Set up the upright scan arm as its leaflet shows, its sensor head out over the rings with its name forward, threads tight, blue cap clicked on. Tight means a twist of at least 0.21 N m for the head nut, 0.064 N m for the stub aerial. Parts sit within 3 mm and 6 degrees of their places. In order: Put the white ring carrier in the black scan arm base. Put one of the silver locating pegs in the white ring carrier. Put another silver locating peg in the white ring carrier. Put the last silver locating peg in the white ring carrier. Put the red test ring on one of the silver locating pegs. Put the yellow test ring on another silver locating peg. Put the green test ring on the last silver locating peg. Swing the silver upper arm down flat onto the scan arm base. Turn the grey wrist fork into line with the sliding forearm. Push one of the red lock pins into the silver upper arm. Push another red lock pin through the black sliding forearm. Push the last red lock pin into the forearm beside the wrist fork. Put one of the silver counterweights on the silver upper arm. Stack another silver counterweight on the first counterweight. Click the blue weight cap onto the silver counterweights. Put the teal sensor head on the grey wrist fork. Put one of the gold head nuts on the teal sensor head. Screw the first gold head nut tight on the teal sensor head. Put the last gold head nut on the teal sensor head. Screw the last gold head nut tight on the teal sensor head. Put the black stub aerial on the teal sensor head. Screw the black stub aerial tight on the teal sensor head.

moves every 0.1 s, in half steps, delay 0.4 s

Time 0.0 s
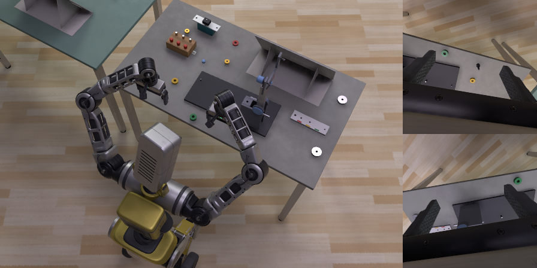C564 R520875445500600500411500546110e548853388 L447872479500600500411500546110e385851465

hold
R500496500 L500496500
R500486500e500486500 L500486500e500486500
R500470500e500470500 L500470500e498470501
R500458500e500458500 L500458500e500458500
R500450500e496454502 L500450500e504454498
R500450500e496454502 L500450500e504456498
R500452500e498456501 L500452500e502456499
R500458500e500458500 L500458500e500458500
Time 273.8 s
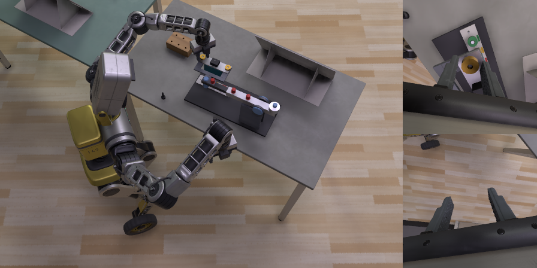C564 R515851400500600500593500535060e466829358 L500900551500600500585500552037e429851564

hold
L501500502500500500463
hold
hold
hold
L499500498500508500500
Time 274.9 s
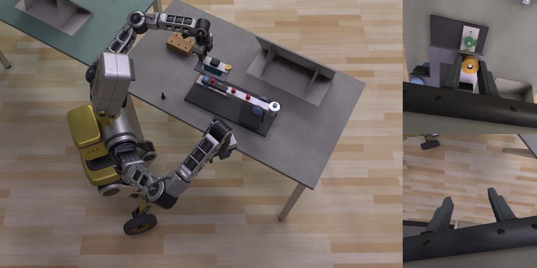C564 R515851400500600500593500535060e466829358 L500900551500600500551500586026e429850563

L502502499500612500500
L500502500500612500500
L500502500500610500500
L500502500500610500500
L501502497500612500500
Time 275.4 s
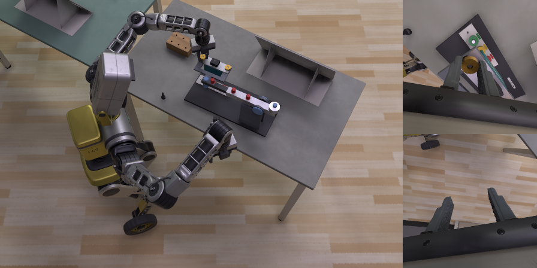C564 R515851400500600500593500535060e466829358 L500900551500600500599500511026e429851564

L501502497500612500500
L501502497500612500500e502500499
L501502497500610500500
L501502497500610500500
L501502497500612500500
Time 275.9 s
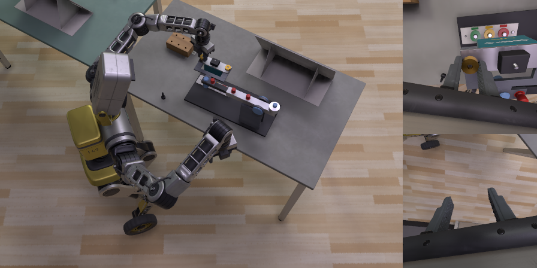C564 R515851400500600500593500535060e466829358 L500900551500600500561500421026e429854565

L501502497500612500500
L501502497498612501500
L500502496498612501500
L500502496500612500500
L500502496500610500500
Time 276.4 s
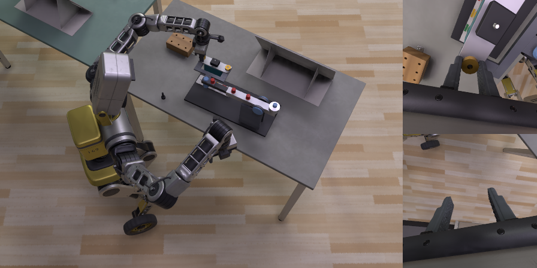C564 R515851400500600500593500535060e466829358 L500900552500600500464500407026e429855565

L500502496498610501500e502500499
L500502496498612501500
L500502496498612501500
L500502496500612500500
L500502496500612500500
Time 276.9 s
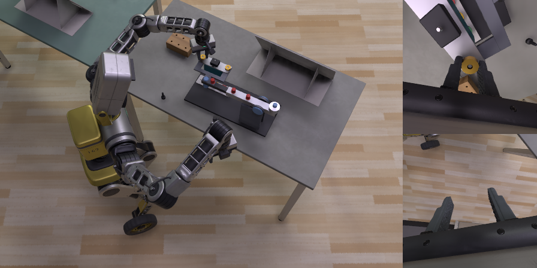C564 R515851400500600500593500535060e466829358 L500900552500600500402500482026e430857565

L500502496499612503500
L500502496499610503500
L500502496500604500500
L498502496500566500500
L498502496500524500500
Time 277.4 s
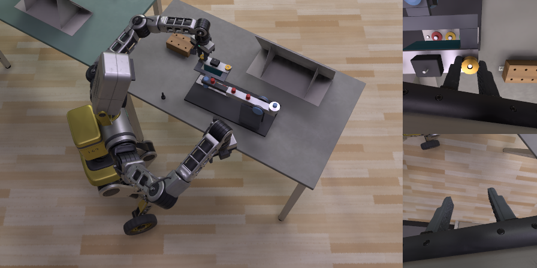C564 R515851400500600500593500535060e466829358 L500900552500600500434500575026e430858565

hold
hold
L501502497500500500515
L501502497500500500511
hold
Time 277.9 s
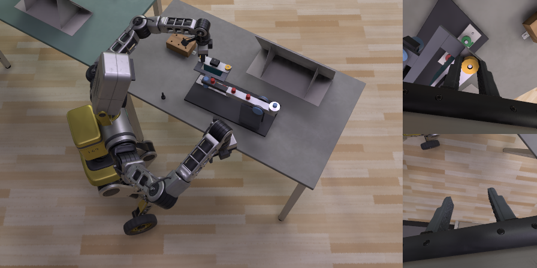C564 R515851400500600500594500535060e466829358 L500900552500600500498500600026e430859565

hold
L500498500500474500500
L500498500500432500500e499490498
L500500500500400500500
L500500500500390500500
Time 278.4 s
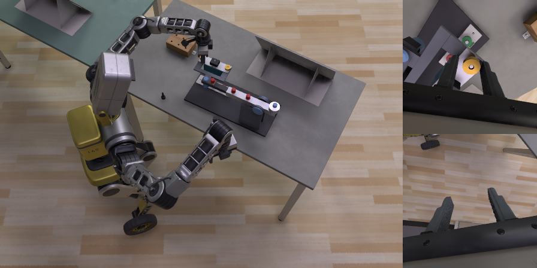C564 R515851400500600500594500535060e466829358 L500900551500600500498500600037e431859565

L500500500500390500500
L500500500500390500500
L500500500500390500500
L500500500500390500500
L500500500500388500500
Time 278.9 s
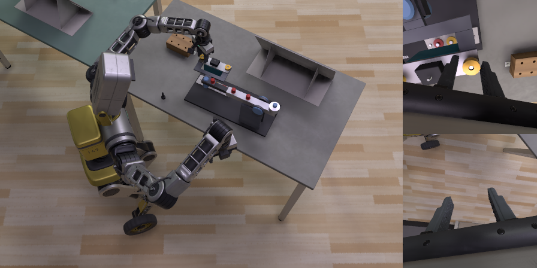C564 R515851400500600500594500535060e466829358 L500900551500600500432500573037e430858565

L500500500500388500500e497490499
L500500500500390500500
L500498500502390499500
L500500500500390500500
L500500500500390500500
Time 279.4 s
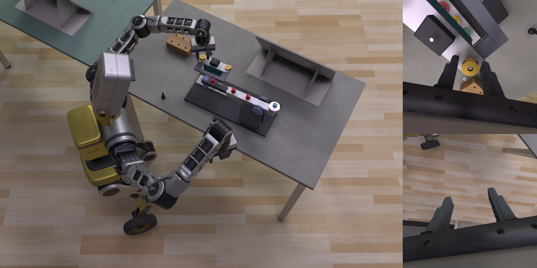C564 R515851400500600500593500535060e466829358 L500900551499600500402499479037e430857565

L500500500500388500500
L500500500500388500500
L500500500500390500500e497488499
L501500502500390500500
L500500500500390500500
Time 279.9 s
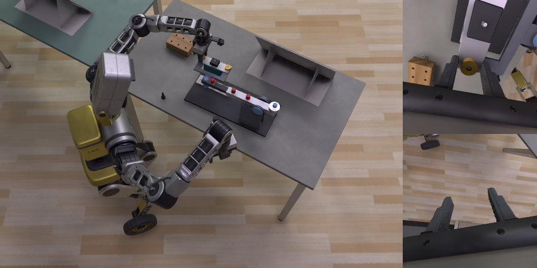C564 R515851400500600500594500535060e466829358 L500900551500600500466500406037e430856565

L500500500501390502500
L500500500501390502500
L500500500502390499500
L500500500502388499500
L500500500500388500500
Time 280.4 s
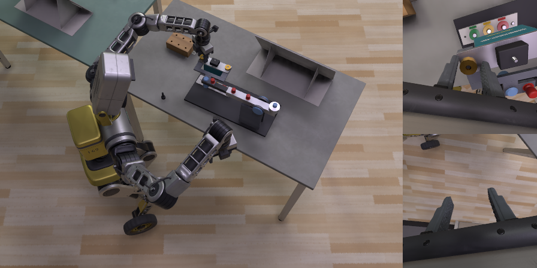C564 R515851400500600500593500535060e466829358 L500900551500600499563500422037e429854565

L500500500500390500500e498488496
L500500500500390500500
L500500500500390500500
L500500500500390500500
L500500500500414500500
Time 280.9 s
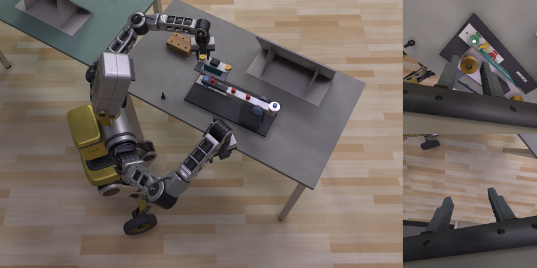C564 R515851400500600500594500535060e466829358 L500900551500600500599500513037e429852564

L500500500500456500500
L500500500
hold
hold
L500500500500500500463
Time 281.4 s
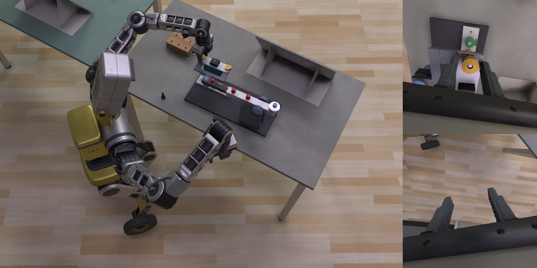C564 R515851400500600500594500535060e466829358 L500900551500600500552500585037e429850563

hold
hold
hold
L500500500500524500500
L500500500500566500500
L500500500498596501500
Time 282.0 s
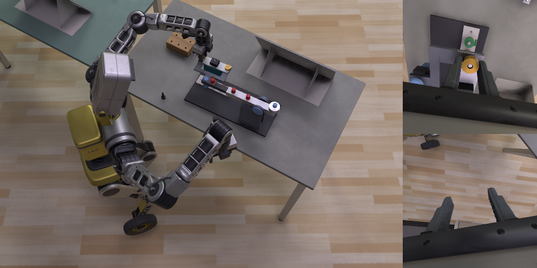C564 R515851400500600500593500535060e466829358 L500900551500600500550500586027e429850563

L500500500498604501500
L500500500500604500500e498500501
L500500500500604500500
L500502500500606500500
L500502500500606500500
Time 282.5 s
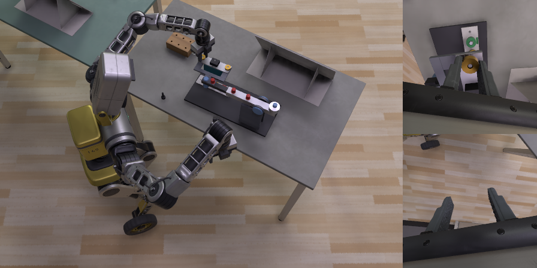C564 R515851400500600500593500535060e466829358 L500900551500600500581500559026e429851564

L500502500500606500500
L501502502500606500500
L500502500500604500500
L500502500500604500500
L502502499500606500500
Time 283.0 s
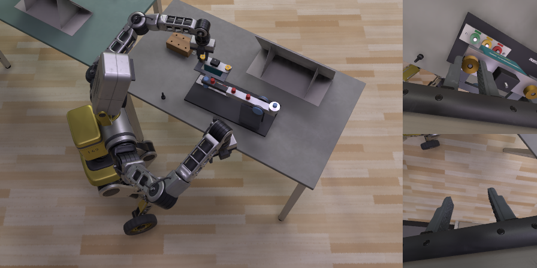C564 R515851400500600500593500535060e466829358 L500900551500600500594500467026e429852564

L502502499500606500500
L502502499500606500500
L503502496500606500500e502500499
L503502496500606500500
L502502495498606501500
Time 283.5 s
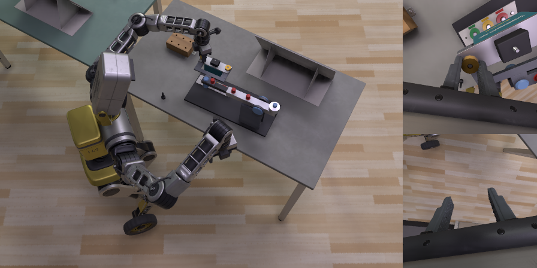C564 R515851400500600500593500535060e466829358 L500900551500600500526500403026e429855565

L502502495498606501500
L502502495498606501500
L501502493498606501500
L501502493498606501500
L498502492498606501500
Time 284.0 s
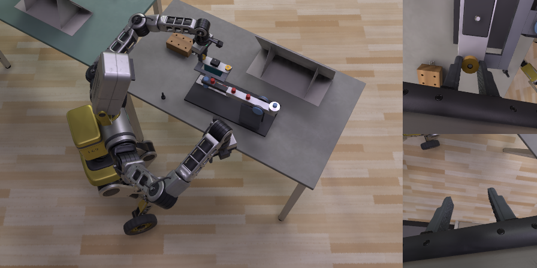C564 R515851400500600500593500535060e466829358 L500900552500600500435500424026e430856565

L498502492498606501500
L498502492498608501500
L500502496498608501500e504500498
L499502498500608500500
L502502499500606500500
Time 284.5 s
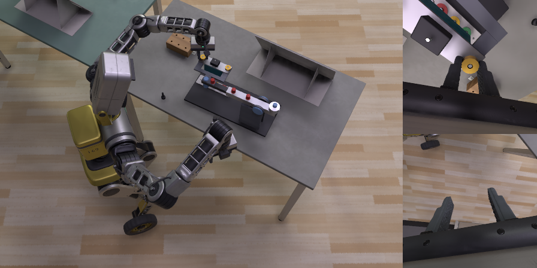C564 R515851400500600500594500535060e466829358 L500900552500600500401500511026e430858565

L502500499500588500500
L501500497500556500500
L501500497500528500500
hold
hold
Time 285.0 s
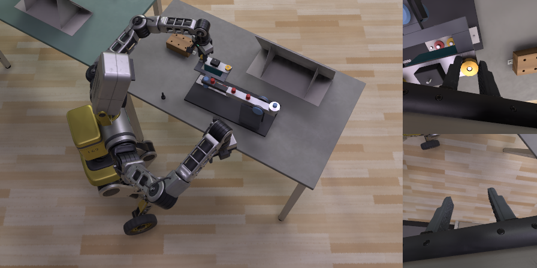C564 R515851400500600500593500535060e466829358 L500901551500600500453500588028e430859565

hold
L501500497500502500515
L501500497500502500513
hold
hold
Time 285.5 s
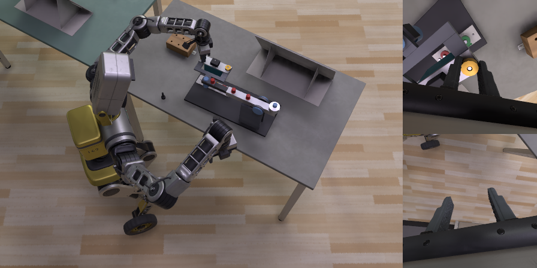C564 R515851400500600500593500535060e466829358 L500901552499600500478500598027e430859565

L500492500
L500476500
L484466495500492500500
L455470482500478500500
L430488472500468500500
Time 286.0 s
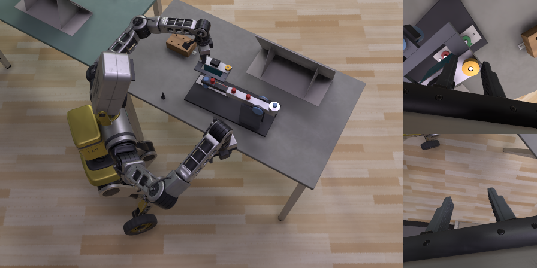C564 R515851400500600500594500535060e466829358 L500901551499600500479500598040e431859565

L419506467500464500500e440500537
L413522465500464500500e437506536
L413532465498464501500e440512532
L415538464498466501500
L418544465498466501500
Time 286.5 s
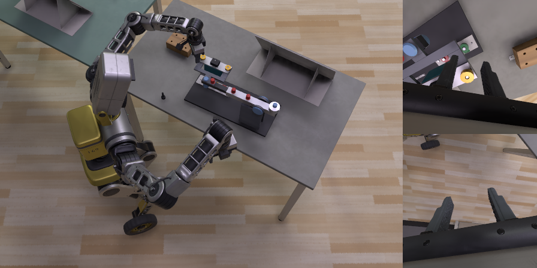C564 R515851400500600500594500535060e466829358 L489895547500600500463500593040e425857569

L421550468498464501500
L425556470499464503500
L430566472499464503500
L438572475500464500500
L449580478500466500500
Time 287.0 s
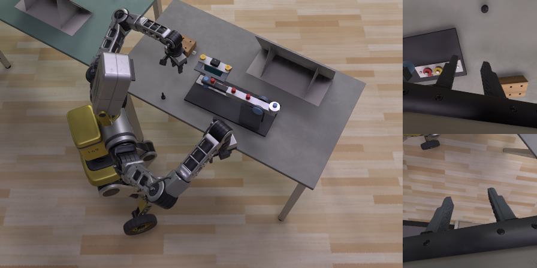C564 R515851400500600500593500535060e466829358 L467904537501600500436500576040e409860577

L461586484498466501500e482526504
L474582488498466501500e490522503
L486572494500466500500
L493550499500472500500
L497524499
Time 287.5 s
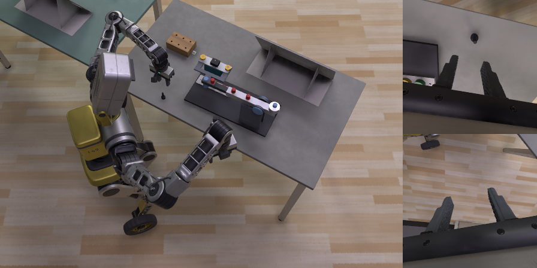C564 R515851400500600500593500535060e466829358 L451924530500600500414500552040e399867580

hold
hold
hold
hold
L499524503
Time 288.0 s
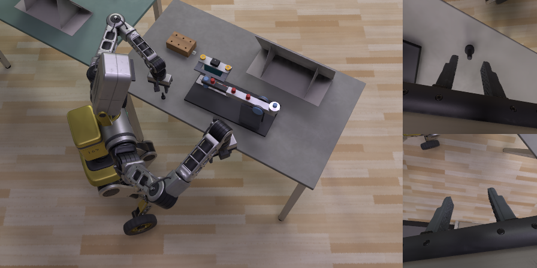C564 R515851400500600500593500535060e466829358 L448937529500600500405500531040e398872580

L500550504
L500566504
L501566502
L500556500
L500540500
L500520500
L500506500
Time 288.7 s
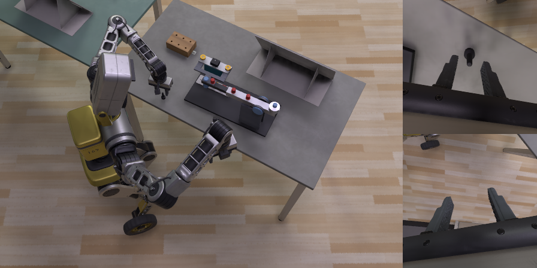C564 R515851400500600500593500535060e466829358 L448946530500600500405500531040e399876580

hold
hold
L500500500500500500460
hold
hold
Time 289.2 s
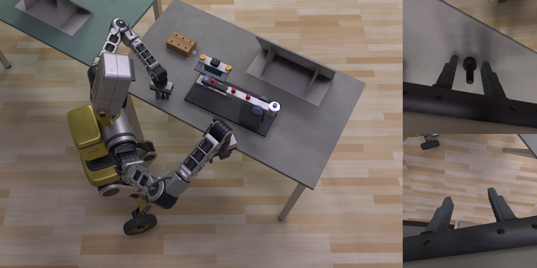C564 R515851400500600500593500535060e466829358 L448955530500600500405500532040e400879580

hold
L500490500
L500476500
L503462501500492500500
L507452501500476500500
L517446503500466500500e506474499
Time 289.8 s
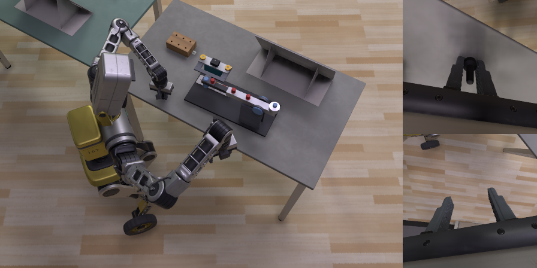C564 R515851400500600500593500535060e466829358 L448955530500600500405500532021e400879580

L522442504500462500500
L527442504500462500500
L527442504500464500500
L530442505500464500500
L532444506500462500500
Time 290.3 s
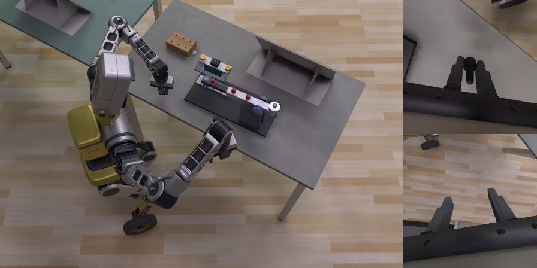C564 R515851400500600500593500535060e466829358 L450943530500600500401500514021e400875580

L532444506500462500500
L534444505500464500500
L535446507500464500500
L537446506500464500500
L538448508502462499500
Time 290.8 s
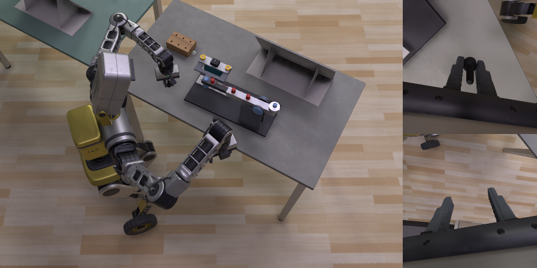C564 R515851400500600500594500535060e466829358 L458927532500600500402500479021e403870579

L538448508502462499500e525472488
L539450507500464500500e528468484
L542450508500464500500
L542452508500464500500
L544454507500464500500
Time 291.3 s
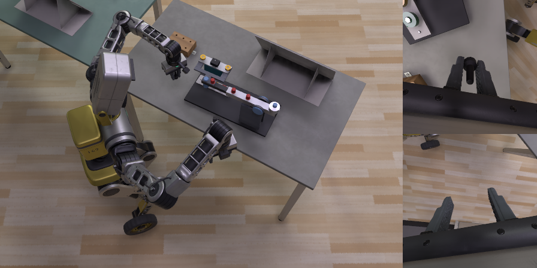C564 R515851400500600500593500535060e466828358 L468913534500600500415500447021e409864577

L545456509500462500500
L547456510502462499500
L549458509502464499500
L552460510500464500500
L555466511500464500500
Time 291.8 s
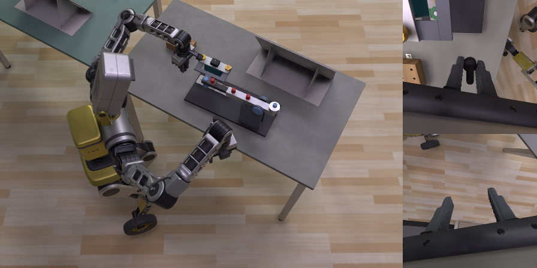C564 R515851400500600500593500535060e466829358 L479900536500600500438500421021e417857573

L556468510501464497500
L556474510501462497500
L559480511502462499500
L560488513500464500500
L560498513502464499500
